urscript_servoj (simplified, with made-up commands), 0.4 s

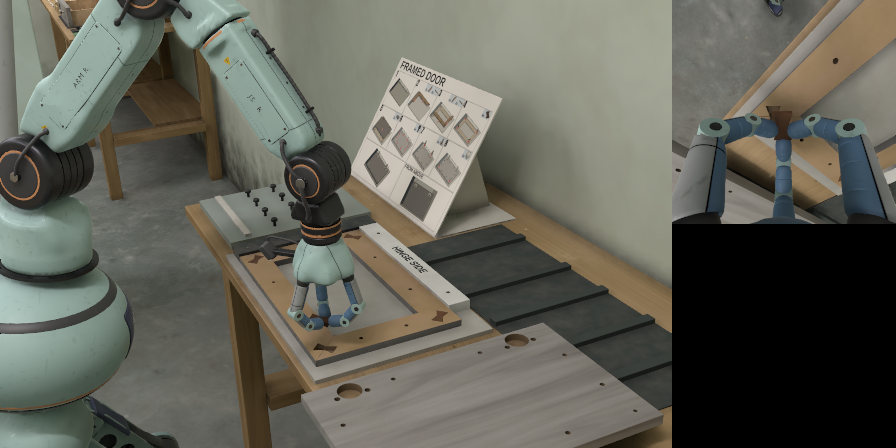R joints 44 28 110 12 37 -68, 315 -322 39, 0 2 -100, 96 26 0, 11, tips 0 -15 132, 11 6 132, -10 5 132. Torso joints 255. Base. Camera -71 -1340 699, 34 84 -41, 92 -40 -5
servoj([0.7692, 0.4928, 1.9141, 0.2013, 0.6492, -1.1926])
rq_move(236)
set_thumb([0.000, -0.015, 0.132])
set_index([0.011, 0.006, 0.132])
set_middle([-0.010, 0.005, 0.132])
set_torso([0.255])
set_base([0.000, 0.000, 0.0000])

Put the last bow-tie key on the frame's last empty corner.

servoj([0.7920, 0.5178, 1.8818, 0.2067, 0.6509, -1.1925])
rq_move(255)
set_thumb([0.000, -0.013, 0.131])
set_index([0.007, 0.004, 0.129])
set_middle([-0.007, 0.004, 0.130])
set_base([0.000, 0.000, -0.0001])
